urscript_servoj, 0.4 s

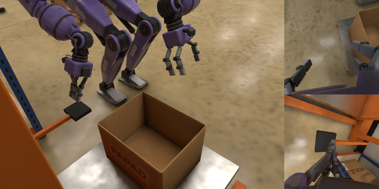R joints -5 26 -4 113 -8 -71 24, 184 -404 289, 0 -42 -91, 0 -91 42, 0. L joints 71 29 -63 103 11 -87 -100, 533 -54 397, 42 0 -91, 0 -100 0, 128. Torso joints 160. Camera 945 -707 873, -57 53 -62, 72 69 -7
servoj([-0.0819, 0.4623, -0.0765, 1.9666, -0.1458, -1.2383, 0.4193]) # right
rq_move(255) # right
servoj([1.2322, 0.5132, -1.0960, 1.7924, 0.1855, -1.5169, -1.7512]) # left
rq_move(1) # left
set_torso([0.160])

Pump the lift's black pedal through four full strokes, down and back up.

servoj([-0.0817, 0.4620, -0.0764, 1.9667, -0.1461, -1.2392, 0.4193]) # right
servoj([1.2283, 0.5254, -1.0935, 1.8007, 0.1884, -1.5122, -1.7533]) # left
